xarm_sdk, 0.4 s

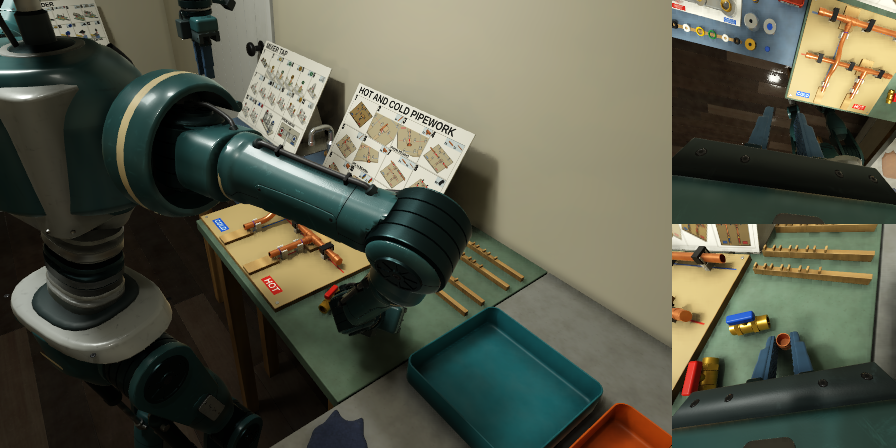R 303 -405 19, 75 5 -66, 6 -100 0, 19. L 444 151 363, 0 0 -100, -40 -92 0, 30. Base. Camera -301 -658 683, 70 43 -58, 53 -85 1
right.set_servo_cartesian([303.0, -404.8, 19.4, 180.0, -48.8, 3.5])
right.set_gripper_position(148)
left.set_servo_cartesian([443.8, 150.9, 363.0, -180.0, -0.1, -23.5])
left.set_gripper_position(234)
base.move(0.0, 0.0, 0.0)

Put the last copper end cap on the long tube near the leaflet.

right.set_servo_cartesian([304.5, -404.8, 24.1, 180.1, -48.7, 3.6])
right.set_gripper_position(0)
left.set_servo_cartesian([443.7, 150.9, 363.0, -180.0, -0.1, -23.6])
